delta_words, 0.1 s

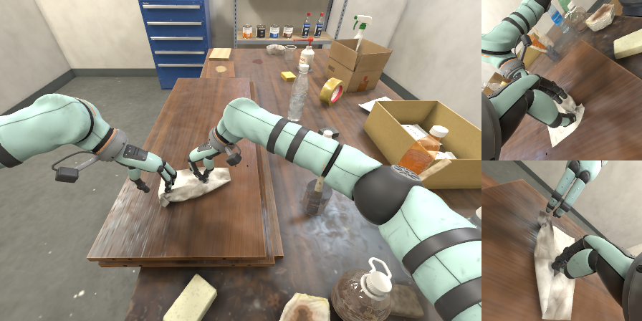R -94 412 368, 0 100 -9, -98 2 18, 0, tips 11 41 101, 18 36 102, 4 47 107. L -186 368 300, -1 100 0, -99 -1 -16, 31, tips 12 -17 104, 18 -61 106, 3 -61 105. Camera 482, 0 69 73, 100 -1 0

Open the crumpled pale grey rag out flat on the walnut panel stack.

R right 0t504511494i498497498m500489494 L right 3 down 5 near 7 tipaway 0 close 1t500500500i499501499m500500500
